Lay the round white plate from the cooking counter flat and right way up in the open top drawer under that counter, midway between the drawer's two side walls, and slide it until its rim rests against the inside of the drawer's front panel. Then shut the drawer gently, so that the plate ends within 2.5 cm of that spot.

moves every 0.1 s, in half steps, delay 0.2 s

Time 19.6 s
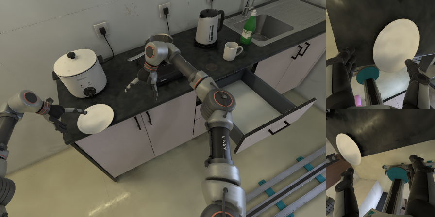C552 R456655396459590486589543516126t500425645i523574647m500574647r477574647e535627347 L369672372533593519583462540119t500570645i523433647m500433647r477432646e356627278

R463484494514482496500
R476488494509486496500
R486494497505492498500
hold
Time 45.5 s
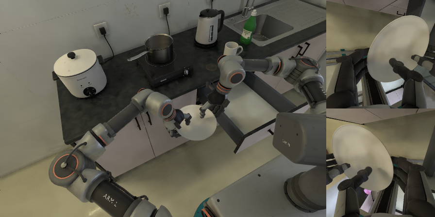C552 R537671369467593484584537540040t500470645i523529647m500528646r477528647e636635394 L506671354534593516583462541040t500530645i523472646m500472647r477472647e422623292

B500498500
hold
hold
B500499500
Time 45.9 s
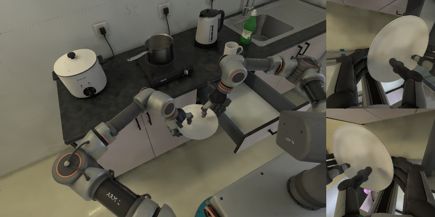C552 R539671370467593484584537540041t500470645i523529647m500529646r477528647e638635394 L507671355534593516583462541040t500530645i523472646m500472647r477472647e423623292

B500498500
B500497500
B500497500
B500497500
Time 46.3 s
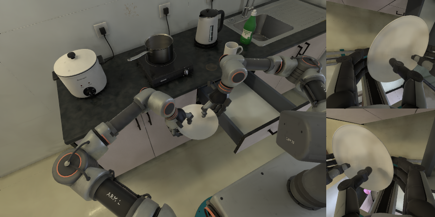C552 R539671370467593484584537540041t500470645i523529647m500528646r477528647e638635394 L508671355534593516583462541040t500530645i523472646m500472647r477472647e424623292

B500496500
B500495500
B499495500
B499494500
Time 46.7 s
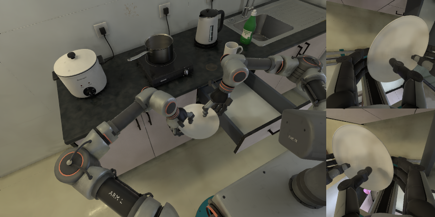C552 R541671371467593484584537540041t500470645i523529647m500528646r477528647e640635395 L509671356534593516583462541040t500530645i523472646m500472647r477472647e425623293

B501493500
B501493500
B499493500
B499492500
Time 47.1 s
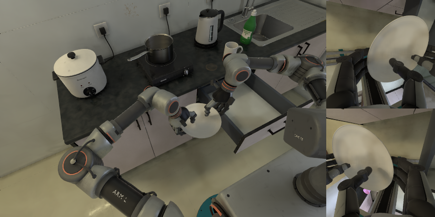C552 R543671372466593484584537540041t500470645i523529647m500529646r477528647e642635396 L511671356534593516583462541040t500530645i523472646m500472647r477472647e427623294

B500491500
B500491500
Rm500496500 B500491500
B500490500
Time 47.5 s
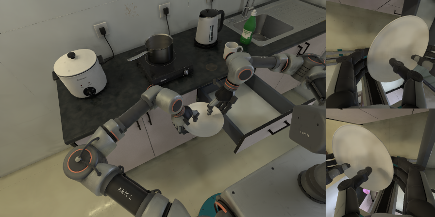C552 R546671373467593484584537540041t500470645i523529647m500529646r477528647e645635398 L515671358534593516583462541040t500530645i523472646m500472647r477472647e431623296

B500489500
B500489500
B500488500
B500488500
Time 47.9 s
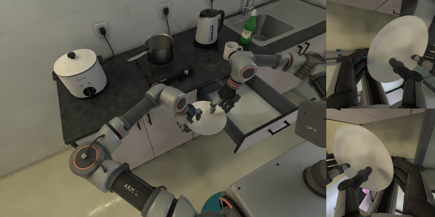C552 R550671375467593484584537540041t500470645i523529647m500528647r477528647e649635400 L519671360534593516583462541040t500530645i523472646m500472647r477472647e435623298

B500488500
B500487500
B500486500
Rm500497499 B500486500
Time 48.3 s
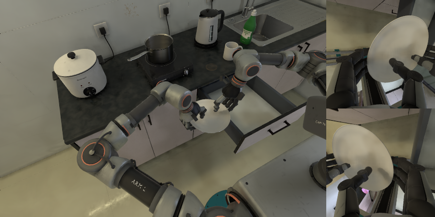C552 R555671378467593484584537540041t500470645i523529647m500528647r477528647e654635402 L523671362534593516583462541040t500530645i523472646m500472647r477472647e439623300

B500486500
B500486500
Rm500496498 B500485500
B500485500
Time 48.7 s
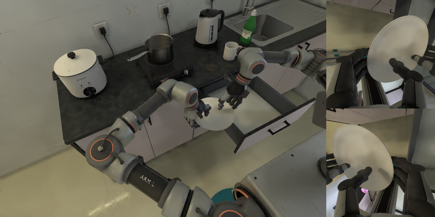C552 R561671380467593484584537540041t500470645i523529647m500529647r477528647e660635405 L529671365534593516583462541040t500530645i523472646m500472647r477472647e445623303

B500485500
Rm500497499 B500484500
B500484500
B500484500
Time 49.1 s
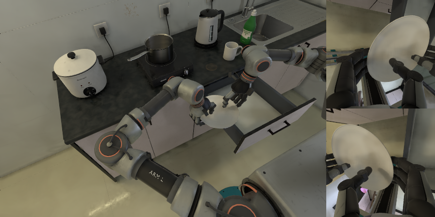C552 R567671383466593484584537540040t500470645i523529647m500528646r477528647e666635407 L535671368534593516583462541040t500530645i523472646m500472647r477472647e451623305

Rm500497500 B500484500
B500483500
B499483500
B499483500
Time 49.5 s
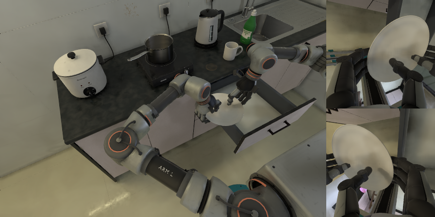C552 R573671386467593484584537540041t500470645i523529647m500528646r477528647e672635411 L542671371534593516583462541040t500530645i523472646m500472647r477472647e457623309

B501483500
B500483500
B499483500
B500482500
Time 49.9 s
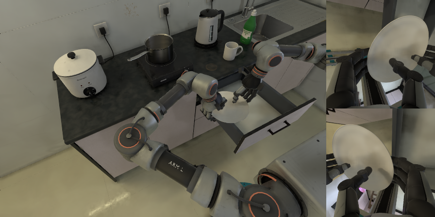C552 R580671389466593484584537540041t500470645i523529647m500529647r477528647e679635414 L549671374534593516583462541040t500530645i523472646m500472647r477472647e464623312

B500482500
B500482500
B500483500
B500483500
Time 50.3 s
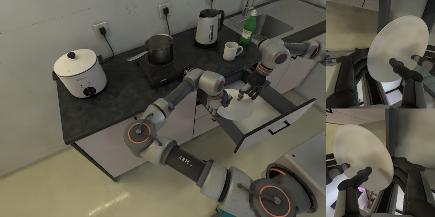C552 R587671393466593484584537540041t500470645i523529647m500529647r477528647e686635417 L556671378534593516583462541040t500530645i523472646m500472647r477472647e471623315

B500483500
B500482501
B500482500
B500483500
